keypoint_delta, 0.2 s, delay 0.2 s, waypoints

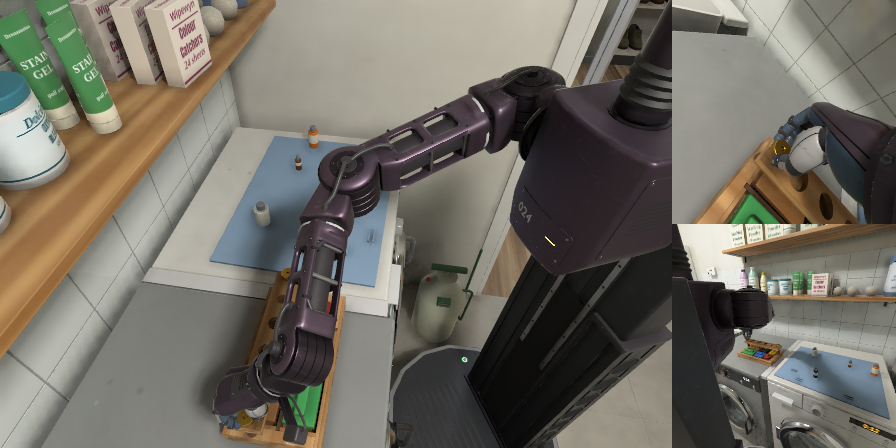R -141 648 218, 0 100 0, -100 0 -2, 16, tips 10 25 104, 20 51 106, 5 55 106, -8 36 47, -18 35 43. Base. Camera 1603, 0 72 69, 100 1 0

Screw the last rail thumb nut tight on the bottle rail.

R501500495485501496517501503t515526489i498487495m499484494r500500500l501499501 B500500500
